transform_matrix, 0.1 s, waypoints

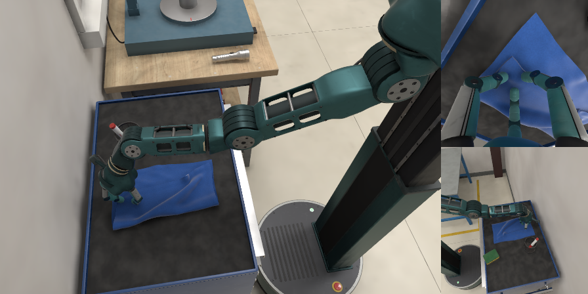R 709 -27 24, 0 0 -100, -96 -28 0, 28, tips 0 -22 153, 20 11 152, -19 11 153. Camera 508 458 927, -9 -56 -82, -99 15 0
matrix: 0.280 -0.960 -0.004 0.709 -0.960 -0.280 0.000 -0.027 -0.001 0.003 -1.000 0.024; gripper: 0.028; thumb: 0.000 -0.022 0.153; index: 0.020 0.011 0.152; middle: -0.019 0.011 0.153

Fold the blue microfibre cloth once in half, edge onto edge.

matrix: 0.286 -0.958 0.002 0.709 -0.958 -0.286 0.000 -0.026 0.001 -0.002 -1.000 0.022; thumb: 0.000 -0.023 0.153; index: 0.020 0.012 0.152; middle: -0.019 0.012 0.153
